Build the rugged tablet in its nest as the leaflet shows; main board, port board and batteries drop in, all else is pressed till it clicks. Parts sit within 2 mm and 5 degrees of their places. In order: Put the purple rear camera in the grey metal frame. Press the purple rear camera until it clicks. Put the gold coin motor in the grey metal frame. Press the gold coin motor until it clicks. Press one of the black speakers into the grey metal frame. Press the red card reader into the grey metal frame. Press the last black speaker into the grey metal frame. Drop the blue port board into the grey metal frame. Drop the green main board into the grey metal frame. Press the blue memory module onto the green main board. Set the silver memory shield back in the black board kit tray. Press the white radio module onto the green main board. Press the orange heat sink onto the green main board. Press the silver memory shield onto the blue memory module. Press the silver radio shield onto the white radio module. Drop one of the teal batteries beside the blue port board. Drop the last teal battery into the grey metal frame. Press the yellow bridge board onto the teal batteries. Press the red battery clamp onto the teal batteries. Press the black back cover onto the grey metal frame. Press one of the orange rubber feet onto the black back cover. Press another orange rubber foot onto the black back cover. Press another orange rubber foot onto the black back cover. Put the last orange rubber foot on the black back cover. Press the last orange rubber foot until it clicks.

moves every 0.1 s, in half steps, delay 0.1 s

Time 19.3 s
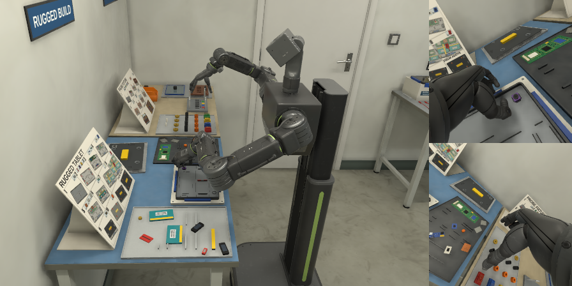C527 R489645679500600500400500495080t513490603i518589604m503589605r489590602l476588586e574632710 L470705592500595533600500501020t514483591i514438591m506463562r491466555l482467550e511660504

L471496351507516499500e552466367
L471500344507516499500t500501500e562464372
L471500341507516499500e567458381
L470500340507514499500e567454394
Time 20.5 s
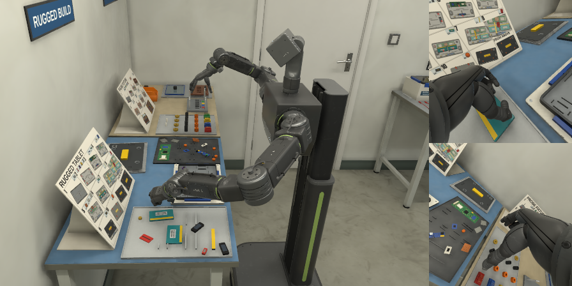C527 R489644679500600500400500495080t513490603i518589604m503589605r489590602l476588586e574632710 L456705522511590542597499477021t513484591i514437591m506463563r491466555l482467550e536643464

L468496344508516501500
L470496350508516501500
L472498361507516499500
L474500373507514499500
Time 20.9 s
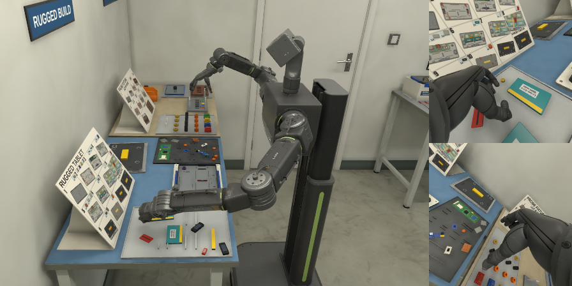C527 R489644679500600500400500495080t513490603i518589604m503589605r489590602l476588586e574632710 L451705498515588545595500469021t513484591i514437591m506463563r491466555l482467550e537647465

L479504397504512499500
L485506421504508499500
L491508452
L497508474500504500500
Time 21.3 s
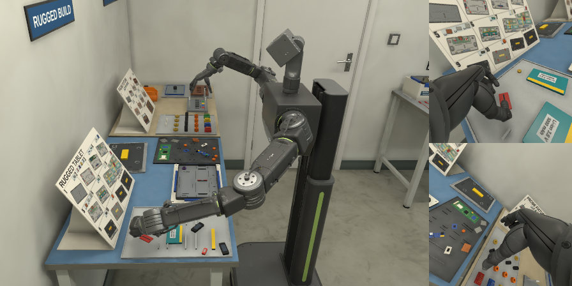C527 R489644679500600500400500495080t513490603i518589604m503589605r489590602l476588586e574632710 L448705484518586547593500464021t513484591i514437591m506463563r491466555l482467550e530650471

hold
L500504497
hold
hold
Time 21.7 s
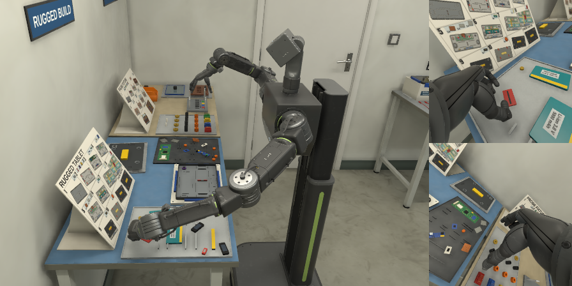C527 R489644679500600500400500495080t513490603i518589604m503589605r489590602l476588586e574632710 L447706482518587547593500463021t513484591i514437591m506463563r491466555l482467550e528650473

hold
L503498500
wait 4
L502502506503502503500
L502504512504506507500
L503508519506510510500
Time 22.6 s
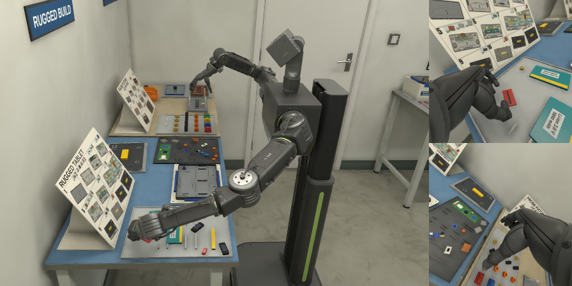C527 R489644679500600500400500495080t513490603i518589604m503589605r489590602l476588586e574632710 L447706483518587547593501462021t513484591i514437591m506463563r491466555l482467550e528651473

L505512525507512515500
L505514527509514516500
L503516526509514516500
L502522521507512512500
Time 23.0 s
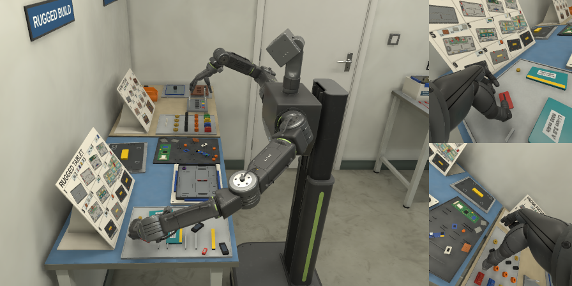C527 R489644679500600500400500495080t513490603i518589604m503589605r489590602l476588586e574632710 L447708486515586549590509457021t513484591i514437591m506463563r491466555l482467550e528654474

L502528514
L502528509
L504522505
L503514500
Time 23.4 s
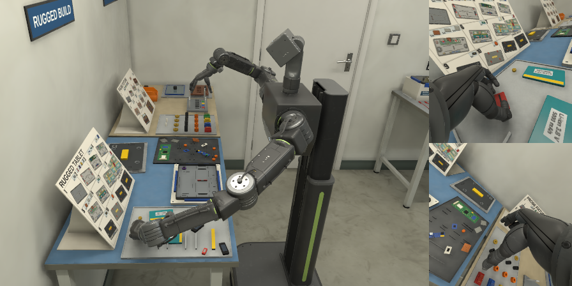C527 R489644679500600500400500495080t513490603i518589604m503589605r489590602l476588586e574632710 L447712489514585550587514453021t513484591i514437591m506463563r491466555l482467550e526656477

hold
hold
hold
hold
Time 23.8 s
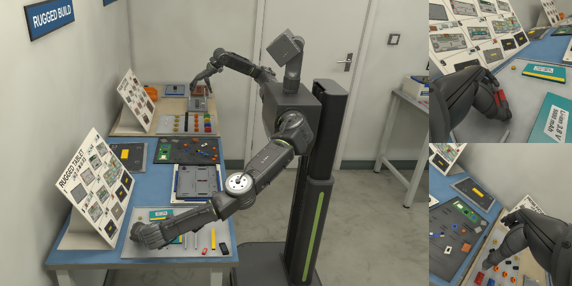C527 R489644679500600500400500495080t513490603i518589604m503589605r489590602l476588586e574632710 L447714489514585550587514453021t513484591i514437591m506463563r491466555l482467550e526657478

L504500499
L507502499t500497500i500503500
Lt501495500i501505500
hold
L504500499i501505500
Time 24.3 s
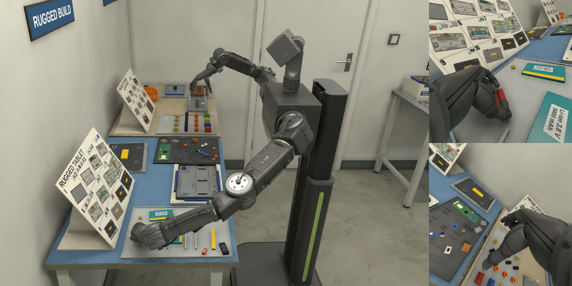C527 R489644679500600500400500495080t513490603i518589604m503589605r489590602l476588586e574632710 L448714489514585550587514453017t514481591i514441591m506463563r491466555l482467550e526657478

Lt500498500i500505500
Li500505500
Lt500498500i500505500
Lt501497500i501505500
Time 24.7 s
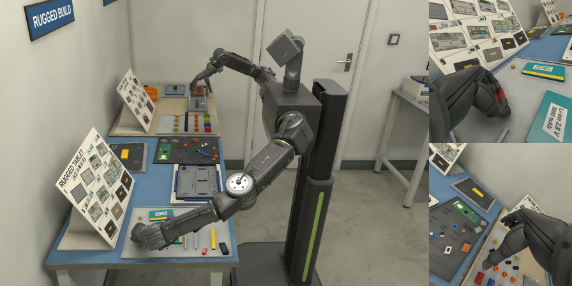C527 R489644679500600500400500495080t513490603i518589604m503589605r489590602l476588586e574632710 L448714488514585550587514453011t514478591i515446592m506463563r491466555l482467550e526657478

Lt501496500i501505500
Lt500496500i500505500
Lt500496499i500505500
Li501505500
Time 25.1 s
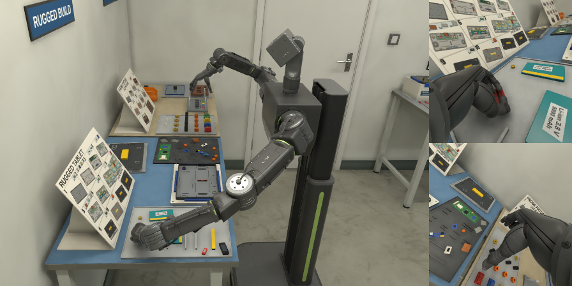C527 R489644679500600500400500495080t513490603i518589604m503589605r489590602l476588586e574632710 L448714488514585550587514453004t515474591i515452592m506463563r491466555l482467550e526657478

Lt500497500i501505500
Lt500497500
Lt500496500
Lt500496500
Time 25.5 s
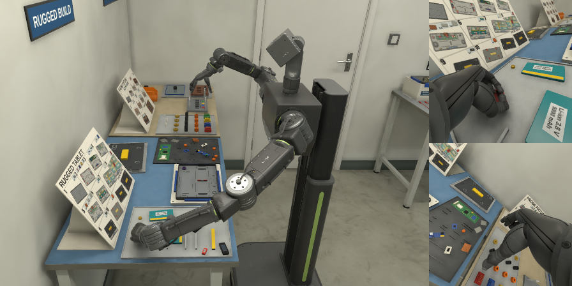C527 R489644679500600500400500495080t513490603i518589604m503589605r489590602l476588586e574632710 L448714488514585550587514453000t515471591i516457592m506463563r491466555l482467550e526657478

Lt500495500
Lt500496500
Lt500495500
Lt500499499i500503498m500500499
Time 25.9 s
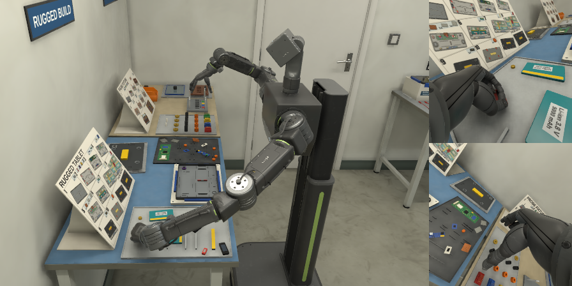C527 R489644679500600500400500495080t513490603i518589604m503589605r489590602l476588586e574632710 L448714488514585550587514453000t514466591i516457592m506463563r491466555l482467550e526657478

Lt501496497i501505496m500500497r500500498l501500498
hold
Li501505497m500500497r500500497
Li500504498l500500499
L503496500t500501500i499498500r500500499
Lt499510501i498487501m500500502r500500502l500500501
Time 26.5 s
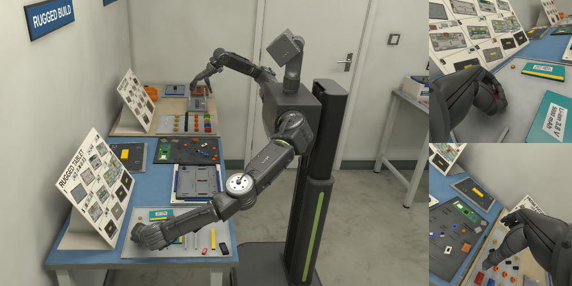C527 R489644679500600500400500495080t513490603i518589604m503589605r489590602l476588586e574632710 L448714488514585550587514453000t515466590i516458591m506463559r492466553l482467548e526657478

L503494500t499517500i498481500r500500502
L503494500t499515500i498483500
L503494500t500510500i499490500m500500502r500500501l500500502
L502494499t500504500r500500501
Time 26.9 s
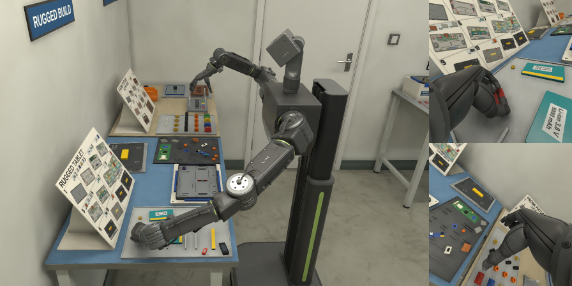C527 R489644679500600500400500495080t513490603i518589604m503589605r489590602l476588586e574632710 L448714489514585550587514453017t514481590i514440591m506463561r492466554l482467549e527657477

L500490500
L501486502e498490494
L501478502e504484489
L502468499e506480485
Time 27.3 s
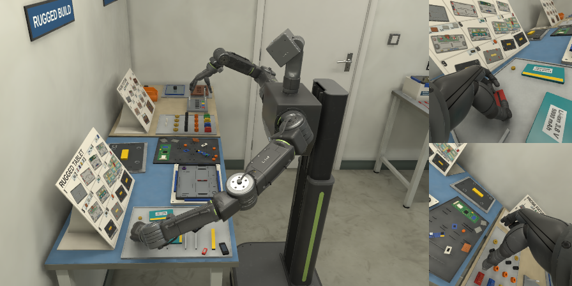C527 R489644679500600500400500495080t513490603i518589604m503589605r489590602l476588586e574632710 L448713489514585550587514453021t514484591i514438592m506463562r492466555l482467550e527656476

L495460491e495480494
L487458485e481480508
L481468477
L481480477
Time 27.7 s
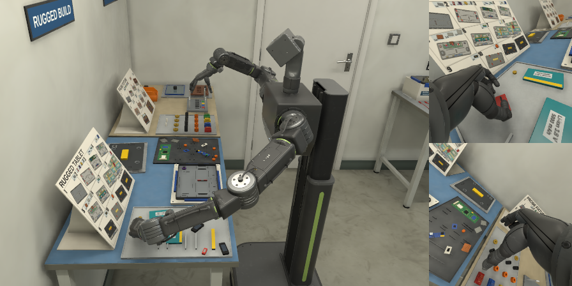C527 R489644679500600500400500495080t513490603i518589604m503589605r489590602l476588586e574632710 L446707487514585550587514453021t514484591i514438592m506463562r492466555l482467550e525653476

L485490482
L493494488e445490565
Le460492549
hold
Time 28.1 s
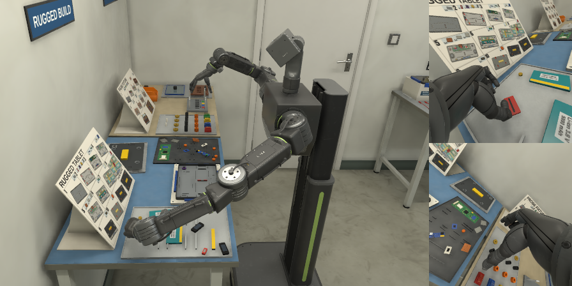C527 R489644679500600500400500495080t513490603i518589604m503589605r489590602l476588586e574632710 L444706484513585551587514453021t514484591i514438592m506463562r492466555l482467550e517651485

hold
hold
hold
hold
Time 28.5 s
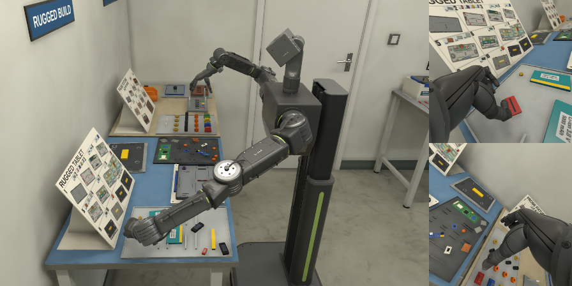C527 R489644679500600500400500495080t513490603i518589604m503589605r489590602l476588586e574631710 L444705484514585550587514453021t514484591i514438592m506463562r492466555l482467550e516651487

L502490499e513498484
L502480499
L503462497
L507446496498498501500
L518432485488492502500
